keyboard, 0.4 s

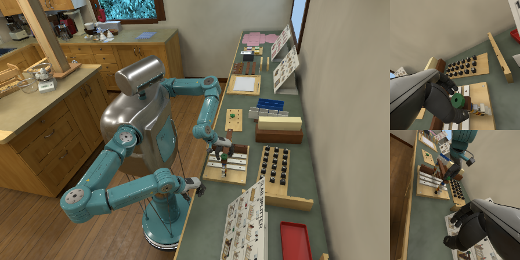R -84 819 562, 0 100 0, 87 0 50, 33, tips 15 23 124, 22 70 125, 4 71 125. L 74 850 810, -1 100 -1, -94 -1 -35, 50, tips 15 -14 125, 21 -80 126, 4 -79 125. Base. Camera 1893, -6 63 77, 100 9 0

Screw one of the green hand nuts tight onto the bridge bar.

R> x1 L> w1 i1 q39 x1
